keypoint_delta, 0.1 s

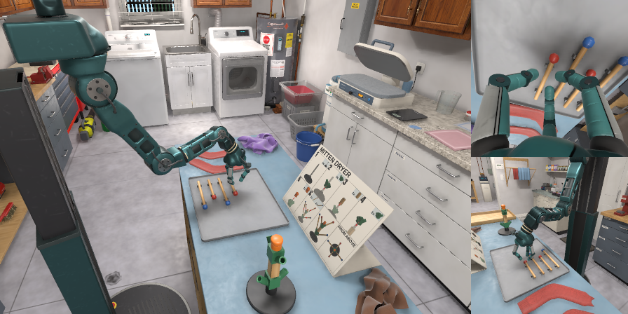R 1 755 1049, -1 100 -1, -99 -1 -14, 29, tips 0 -30 152, 17 10 153, -17 10 153. Base. Camera 834, 0 52 85, 100 -1 0

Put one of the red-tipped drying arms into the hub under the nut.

R486513522497500506507501499t500500500i500500500m500500500 B500500500
